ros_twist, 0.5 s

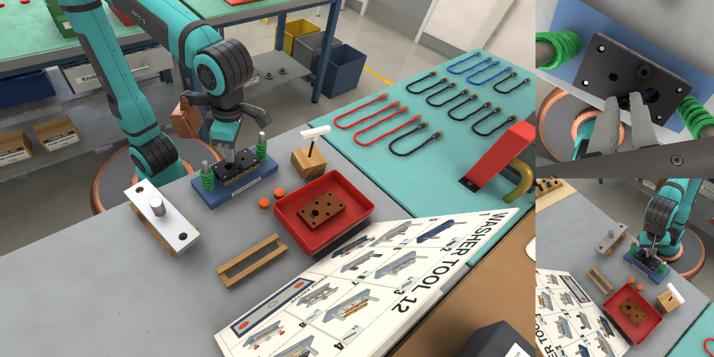R 452 136 74, 2 0 -100, 76 -65 1, 13. Camera 892 -63 575, -51 37 -77, 52 85 6

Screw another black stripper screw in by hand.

twist: {linear: {x: -0.001, y: 0.000, z: 0.000}, angular: {x: 0.00, y: 0.00, z: -0.01}}
gripper: {position: 0.026}
